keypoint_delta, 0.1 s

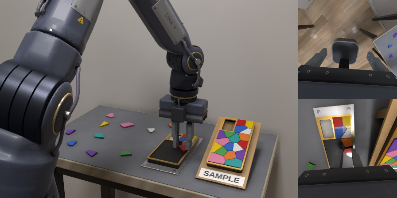R 84 402 798, 0 100 0, 91 0 -41, 23. L -512 186 798, 0 100 0, 93 0 37, 110. Base. Camera 437, 0 33 94, 100 0 0

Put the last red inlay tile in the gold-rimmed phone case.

R501501501505500499494500503 L500500500500500500500500500 B500500500
